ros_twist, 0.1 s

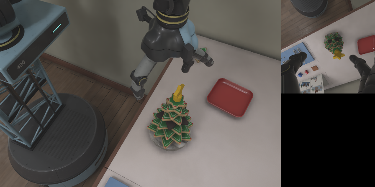R 659 -24 317, 0 0 -100, 55 84 0, 125, tips 0 -74 176, 30 124 157, 0 74 178, -30 124 157. Camera 746 -380 759, -23 54 -81, 92 39 0

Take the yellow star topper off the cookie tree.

twist: {linear: {x: 0.024, y: 0.011, z: 0.001}, angular: {x: 0.00, y: 0.00, z: -0.69}}
gripper: {position: 0.124}
thumb: {thumb_x: 0.000, thumb_y: -0.064, thumb_z: -0.018}
index: {index_x: 0.000, index_y: 0.041, index_z: -0.031}
middle: {middle_x: 0.000, middle_y: 0.081, middle_z: -0.019}
ring: {ring_x: 0.000, ring_y: 0.041, ring_z: -0.031}
